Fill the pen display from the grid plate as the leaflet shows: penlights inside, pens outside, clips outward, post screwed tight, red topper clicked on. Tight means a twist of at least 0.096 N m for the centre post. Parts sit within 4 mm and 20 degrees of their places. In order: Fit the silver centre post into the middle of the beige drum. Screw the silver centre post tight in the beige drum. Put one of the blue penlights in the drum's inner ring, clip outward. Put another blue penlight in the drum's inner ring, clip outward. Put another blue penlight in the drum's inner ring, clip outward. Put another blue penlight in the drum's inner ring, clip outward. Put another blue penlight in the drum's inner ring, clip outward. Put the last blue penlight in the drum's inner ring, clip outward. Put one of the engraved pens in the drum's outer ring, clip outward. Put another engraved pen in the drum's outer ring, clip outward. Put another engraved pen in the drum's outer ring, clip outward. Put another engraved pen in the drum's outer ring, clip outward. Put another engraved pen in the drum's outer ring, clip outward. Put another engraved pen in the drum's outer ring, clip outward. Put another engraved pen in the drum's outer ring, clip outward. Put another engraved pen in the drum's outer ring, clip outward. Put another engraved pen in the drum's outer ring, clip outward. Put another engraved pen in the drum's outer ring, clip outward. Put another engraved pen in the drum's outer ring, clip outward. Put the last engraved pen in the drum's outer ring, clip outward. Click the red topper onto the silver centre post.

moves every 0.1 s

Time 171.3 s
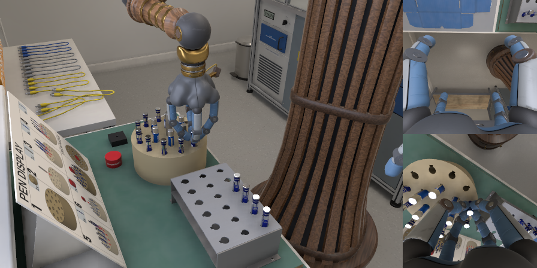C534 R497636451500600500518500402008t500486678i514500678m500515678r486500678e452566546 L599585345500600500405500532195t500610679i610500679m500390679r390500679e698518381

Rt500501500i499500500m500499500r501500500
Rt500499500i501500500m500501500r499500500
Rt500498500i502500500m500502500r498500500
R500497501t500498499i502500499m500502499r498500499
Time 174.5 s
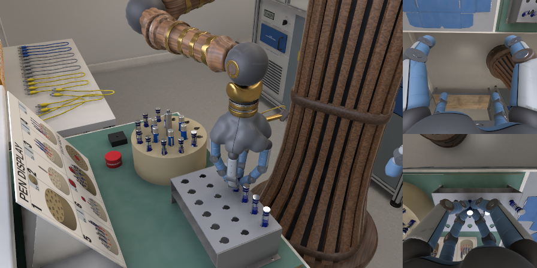C534 R523638409500600500467500406011t500485680i515500679m500516680r485500679e465568496 L599585345500600500405500532195t500610679i610500679m500390679r390500679e698518381

Rt500505496i493500495m500492495r507500495
Rt500507495i491500494m500490493r509500493
R500493502t500507496m500490494r510500494
R500482502t500506497i494500497m500492496r508500496
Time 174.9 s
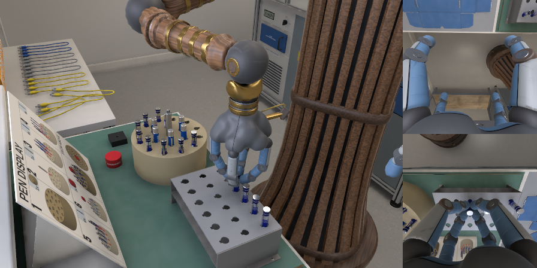C534 R523636409500600500467500406008t500486678i514500677m500514678r486500677e465568496 L599585345500600500405500532195t500610679i610500679m500390679r390500679e698518381

R500467501t500504498i495500498m500494497r505500498e498482495
R500453501e497474494
R500444502500497500500t500505497i495500497m500493496r506500496e497469494
R499440504500493500500t500506497i493500496m500492496r508500496e497469496
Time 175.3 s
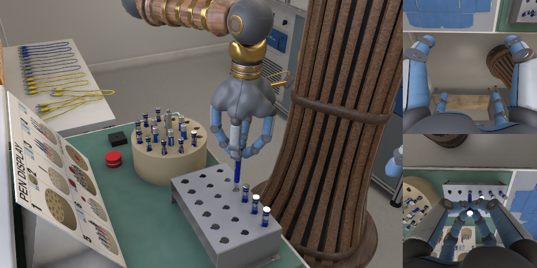C534 R523615410500600499470499405009t500486678i514500678m500515678r485500678e463557495 L599585345500600500405500532195t500610679i610500679m500390679r390500679e698518381

R496445510500483500500t500507496i492500495m500491495r509500495e496472501
R492458520501467500500m499490494e492477511
R488471528501456500500r509500495e489486520
R486481532501454500500e488494525
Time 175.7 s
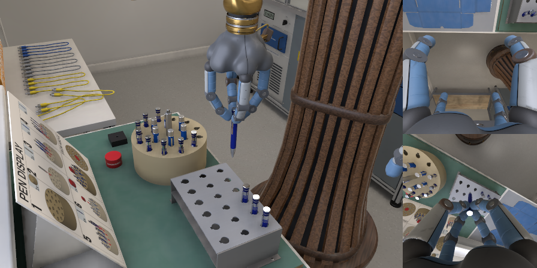C534 R519598419500600499522499402008t500486678i514500677m500514678r486500678e459547501 L599585345500600500405500532195t500610679i610500679m500390679r390500679e698518381

R485487534501454500500e488498528
R484492535501454500500e488502531
R485496535501454500500e489505532
R486499535501456500500e490504533
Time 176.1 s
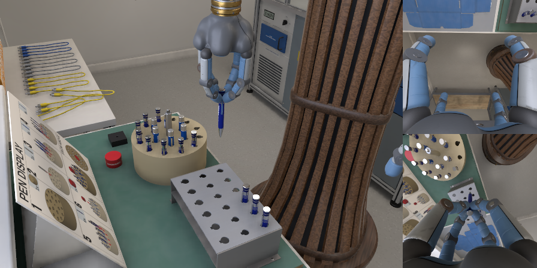C534 R512595434500600499580499440008t500486678i514500677m500514678r486500678e454547515 L599585345500600500405500532195t500610679i610500679m500390679r390500679e698519381

R486500534501458500500e490488536
R486502533501458500500e492488535
R487503533501457500500e494499534
R487506533500457500500e496511534
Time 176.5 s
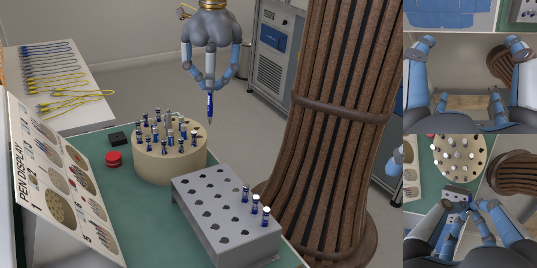C534 R506596448500600500600500502008t500486678i514500677m500514678r486500678e450544532 L599585345500600500405500532195t500610679i610500679m500390679r390500679e698518381

R487509532500458500500e497514535
R488516529501459500500e498501533
R489525526501461501500e498495534
R493528520500471501500e500506525
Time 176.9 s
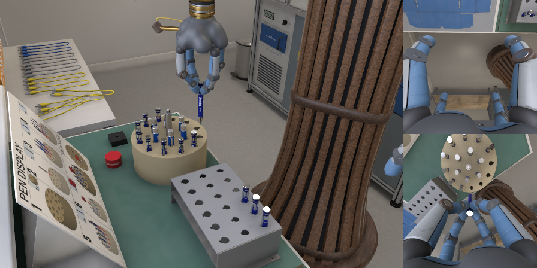C534 R501606461500600500581500559008t500486678i514500677m500514678r486500678e450546549 L599585345500600500405500532195t500610679i610500679m500390679r390500679e698518381

R497525510500485500500e501515512
R499517503e501512502
R500507500e500503498
Rt500506497i495500497m499492496r508500496
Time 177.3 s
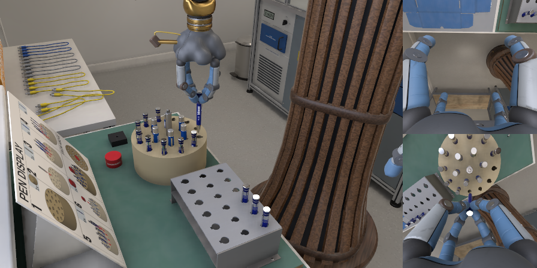C534 R500612462500600500576500565008t500486678i514500677m500514678r486500678e450550553 L599585345500600500405500532195t500610679i610500679m500390679r390500679e698518381

Rt500504498i497500499m499494497r506500497
hold
R501501501i496500498
R501506500
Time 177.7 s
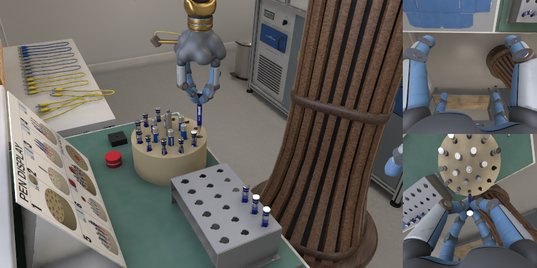C534 R501613462500600500576500565009t500486678i515500678m500515678r485500678e450550553 L599585345500600500405500532195t500610679i610500679m500390679r390500679e698518381

R501511499
R501515500
R501520501
R500524502
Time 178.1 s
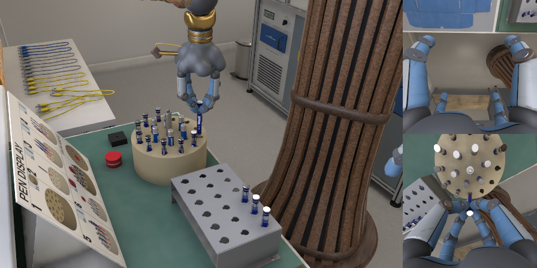C534 R501621461500600501576500565009t500486678i514500678m500515678r485500678e450555552 L599585345500600500405500532195t500610679i610500679m500390679r390500679e698518381

R500527502t500506497i495500497m499492496r507500496
R501527502i494500496m499491495r508500495
R501524501t500507496i493499496m499490494r509500495
R501519501
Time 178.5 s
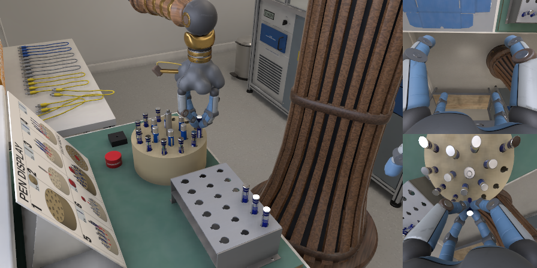C534 R501633462500600501576500565008t500486678i514500677m500514678r486500677e452562554 L599585345500600500405500532195t500610679i610500679m500390679r390500679e698518381

R501513501
R501509501
R500506501
hold
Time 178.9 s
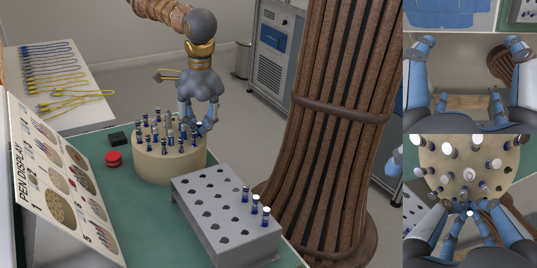C534 R500637462500600500576500565008t500486678i514500677m500514677r486500677e452565554 L599585345500600500405500532195t500610679i610500679m500390679r390500679e698518381

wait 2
Rt500504498i496500498m500495497r505500497
R501500501t500501500i499500500m500499500r501500500
Rt500499500i501500500m500501500r499500500
R501499500t500498500i502500500m500502500r498500500
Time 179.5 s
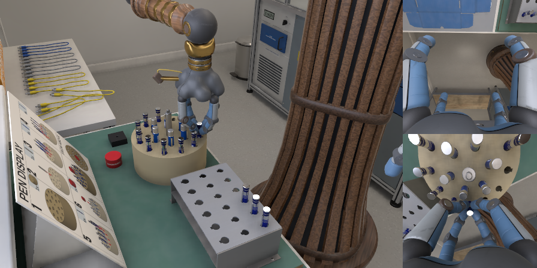C534 R501637462500600500576500565011t500485679i515500678m500516678r484500678e452565554 L599585345500600500405500532195t500610679i610500679m500390679r390500679e698518381

R500497500t500498499i502500499m500502499r498500499
R500494501t500497500i503500500m500503500r497500500
R501484501t500497500i503500500m500503500r497500500
R502473499t500497500e496484495
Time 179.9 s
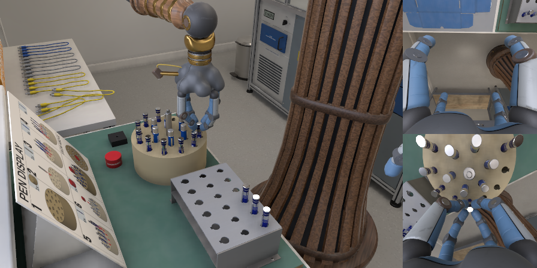C534 R500632462500600500576500565017t500482678i518500677m500519678r481500678e452563554 L599585345500600500405500532195t500610679i610500679m500390679r390500679e698518381

R506463489500505500500t500497501i502500501r498500501e495479482
R511458477500511500500i502500501m500502501r498500501e496478465
R519467459500520500500i502500501r498500501
R526480444500528500500t500499500
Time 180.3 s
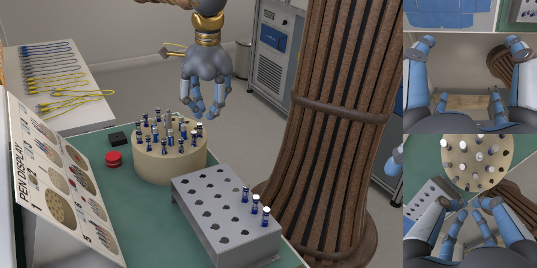C534 R506617448500600500589500545021t500479679i520500678m500521678r480500678e450555540 L599585345500600500405500532195t500610679i610500679m500390679r390500679e698518381

R529491438500531500500
R529496437500532500500e517499427
R529500438500532500500e521500432
R529504439499531500500e525503437
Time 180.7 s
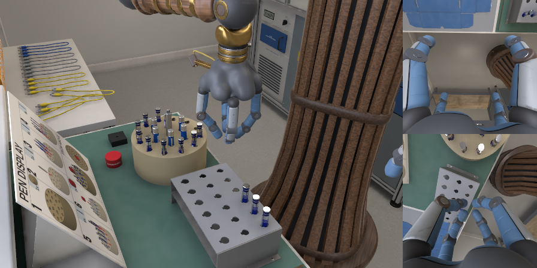C534 R519615419500600501600500498022t500479679i521500678m500521679r479500679e457554507 L599585345500600500405500532195t500610679i610500679m500390679r390500679e698518381

R527512443498529500500e528507443
R523520451498525500500
R515527469498516500500
R506529486498507501500
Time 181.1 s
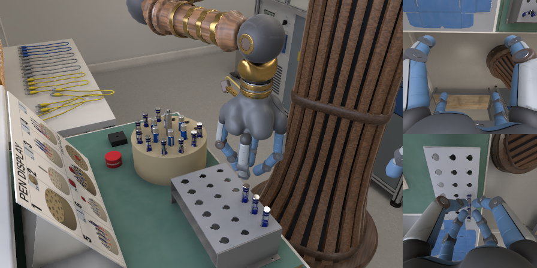C534 R527625401500600501594500467022t500479679i521500678m500521679r479500679e468558487 L599585345500600500405500532195t500610679i610500679m500390679r390500679e698518381

R501526497
R499523501
R499520502
R500518502e502508500
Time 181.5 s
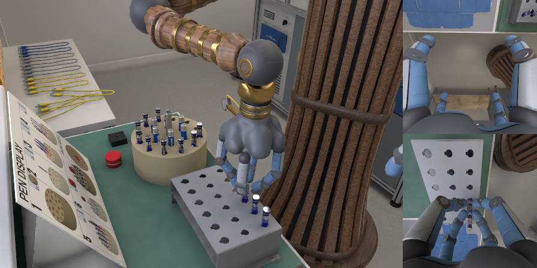C534 R527635400500600500594500467022t500479679i521500678m500521679r479500679e469565487 L599585345500600500405500532195t500610679i610500679m500390679r390500679e698518381

R500514501
R500508501
R500503502
hold
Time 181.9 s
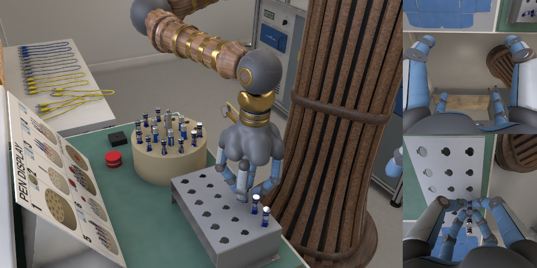C534 R527638400500600500594500467022t500479679i521500678m500521679r479500679e470566488 L599585345500600500405500532195t500610679i610500679m500390679r390500679e698518381

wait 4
R499500502
hold
hold
hold
R500499501t500505500i496500500m500496500r504500500
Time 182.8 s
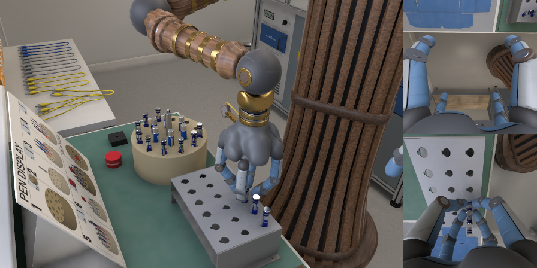C534 R527639401500600500594500467022t500479679i521500678m500521679r479500679e469566488 L599585345500600500405500532195t500610679i610500679m500390679r390500679e698518381

hold
Rt500505500m500495500r505500500
Rt500505500i496500500m500495500r505500500
Rt500501500i499500500m500499500r501500500
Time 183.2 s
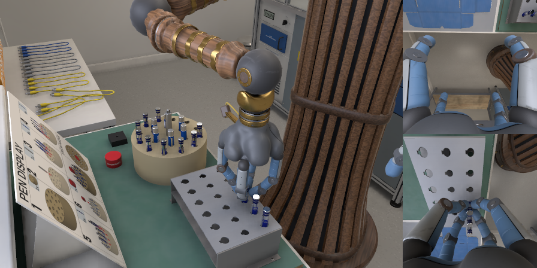C534 R527639400500600500594500467012t500485679i517500679m500516679r484500679e469566488 L599585345500600500405500532195t500610679i610500679m500390679r390500679e698518381

Rt500503498i495500498m500495497r505500497
Rt500506496i492500495m500491494r509500494
Ri491500494m500490494r510500494
R500493501t500506496i492500495r508500495
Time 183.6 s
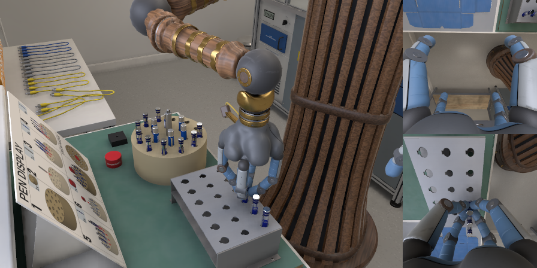C534 R527639400500600500594500467009t500486678i514500677m500515678r486500678e469566488 L599585345500600500405500532195t500610679i610500679m500390679r390500679e698518381

R500482501t500504497i495500497m500494497r505500497
R500469502t500504498
R500456502e498477495
R499446502501501500500t500505498r506500497e498470494
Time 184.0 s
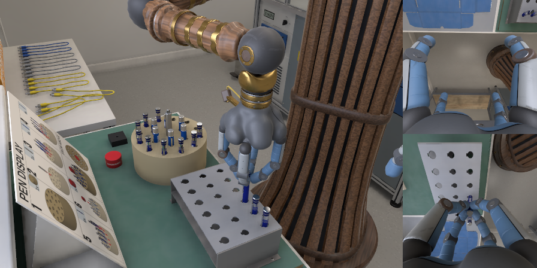C534 R527626401499600499594500467009t500486678i514500677m500515678r485500677e468560487 L599585345500600500405500532195t500610679i610500679m500390679r390500679e698518381

R498439504501504499500t500506497i493501497m499492496r508500496e497469497
R495444512500514499500t500507496i492500496m499491495r509500495e495474503
R491458525500530500500i491500495e489483515
R487471533501540500500e486489522
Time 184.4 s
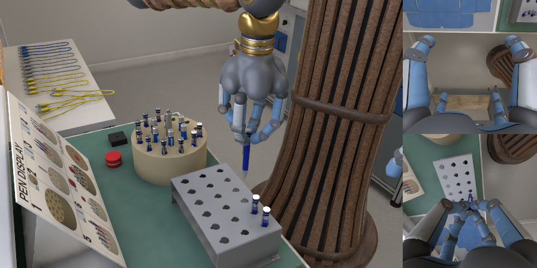C534 R525603406500600499583500445008t500486678i514500677m500515678r485500677e465548491 L599585345500600500405500532195t500610679i610500679m500390679r390500679e698518381

R485481536501544499500e485497527
R485488536501545499500e486501528
R485493536501545500500e486501530
R485495537501546500500e487500531
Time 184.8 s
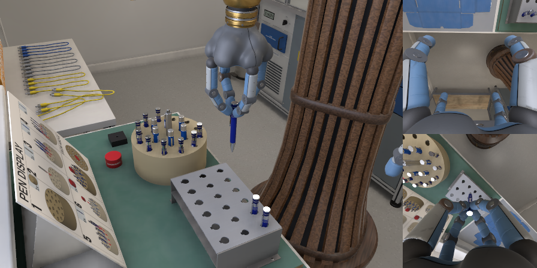C534 R519597421500600499530499405008t500486678i514500677m500515678r485500677e458547504 L599585345500600500405500532195t500610679i610500679m500390679r390500679e698518381

R485496539501547499500e487501535
R484498539501547499500e488502537
R484499539501547500500e488502539
R484500540501547500500e491502538
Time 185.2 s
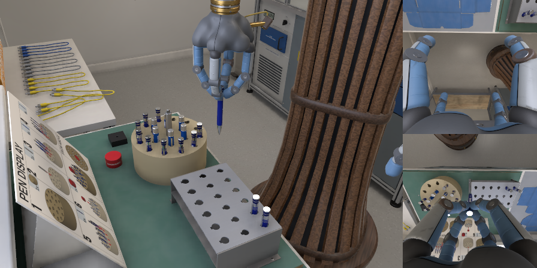C534 R512596438500600499459499409008t500486678i514500677m500515678r485500677e453547521 L599585345500600500405500532195t500610679i610500679m500390679r390500679e698518381

R485500539501546500500e491503541
R485500539501546499500e494502541
R485502539501547499500e496502542
R485504538501547500500e497502544
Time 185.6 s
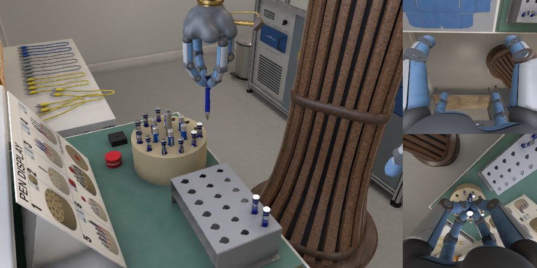C534 R505596455500600499409500459008t500486678i514500677m500515678r485500677e450548541 L599585345500600500405500532195t500610679i610500679m500390679r390500679e698519381

R486507538501546500500e500504543
R487514535500543500500e502500543
R489524529500536500500e503491540
R492529521501525500500e503499528
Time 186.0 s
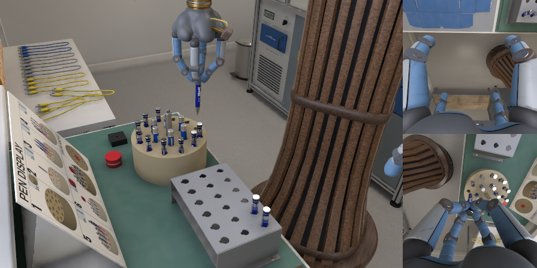C534 R499603470500600499403500522008t500486678i514500677m500515678r485500677e451547562 L599585345500600500405500532195t500610679i610500679m500390679r390500679e698518381

R496526510500512500500e503510512
R500519503500504500500e501512503
R501508500
Rt500505497i494500497m500492496r507501496
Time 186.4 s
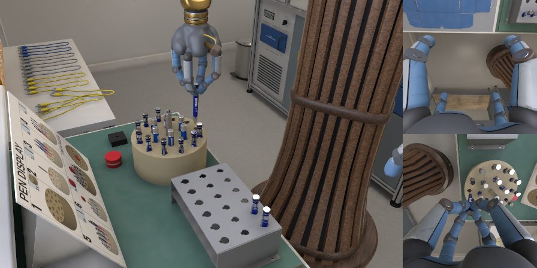C534 R498612473500600500406500534008t500486678i514500677m500515678r485500677e452550566 L599585345500600500405500532195t500610679i610500679m500390679r390500679e698518381

Rt500504498i496500498m500494497r505501498
hold
hold
R501499501
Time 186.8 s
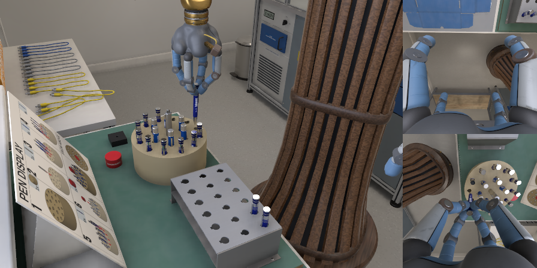C534 R498612473500600500406500533009t500486678i514500677m500515678r485500678e452550566 L599585345500600500405500532195t500610679i610500679m500390679r390500679e698518381

hold
R501499500
hold
hold
R504504502
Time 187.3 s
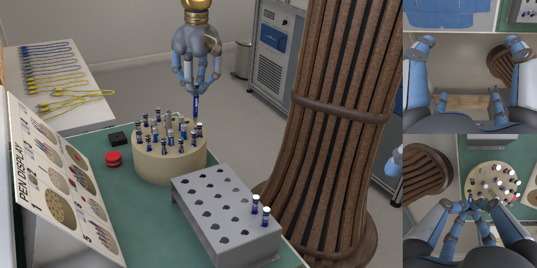C534 R498612473500600500406500533009t500486678i514500677m500515678r485500678e451550565 L599585345500600500405500532195t500610679i610500679m500390679r390500679e698518381

R506509502
R504513501
R501517500
R499522500
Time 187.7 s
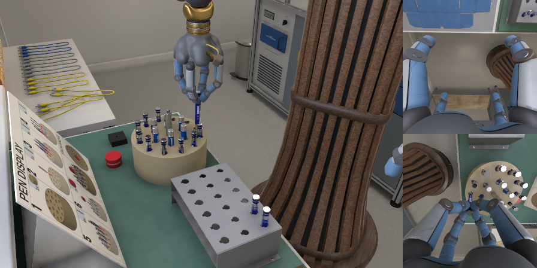C534 R499619473500600500406500533009t500486678i514500677m500515678r485500678e452554565 L599585345500600500405500532195t500610679i610500679m500390679r390500679e698518381

R499526500i495500497m500493496r507500496
R499527500t500506497i493500497m500492496r508500496e502513500
R499526500i492500496m500491495r509500495
R500521500t500507496i491500495m500490495
